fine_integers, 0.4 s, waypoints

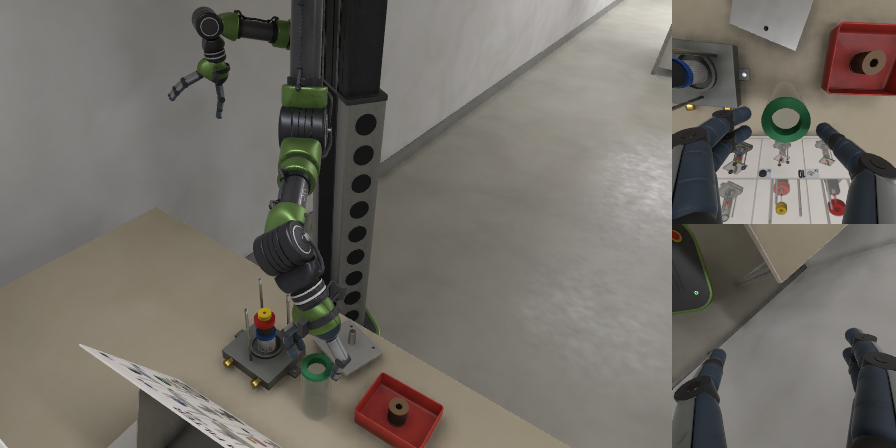R 270 -220 273, 52 0 -85, 85 0 52, 126, tips 0 -75 146, 12 74 147, -12 74 147. L 230 681 145, 0 0 -100, -50 87 0, 71, tips 0 45 145, 12 -44 147, -12 -44 147. Base. Camera 442 1222 882, -33 -73 -59, -92 38 4
26974,-21994,27251,19063,19127,5380,12610,0,-7486,14558,1151,7371,14671,-1151,7371,14671,23032,68132,14507,-8131,30321,23,7138,0,4486,14515,1152,-4359,14655,-1151,-4366,14661,0,0,0

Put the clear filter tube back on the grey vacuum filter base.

26966,-21933,27255,19067,19126,5388,12610,0,-7483,14560,1151,7360,14675,-1152,7360,14675,23006,68281,11267,-8003,30351,118,6210,0,3986,14515,1152,-3859,14655,-1151,-3866,14661,20,12,-4
